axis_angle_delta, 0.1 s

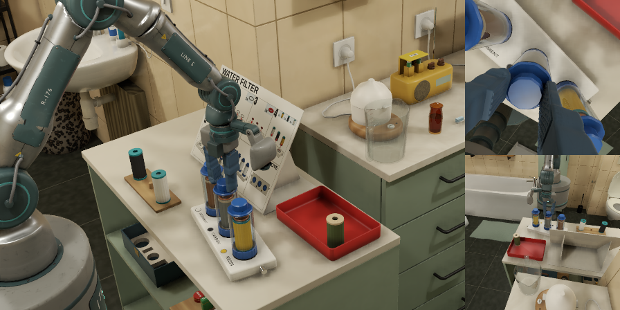R 497 215 959, 0 0 -100, 65 -76 0, 37. Base. Camera 394 -1164 1838, 7 86 -50, 99 -14 -10

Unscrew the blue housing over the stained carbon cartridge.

position: 0.3 0.5 0.0; rotation: 0.00 0.00 1.00 18.5; gripper: 0.0
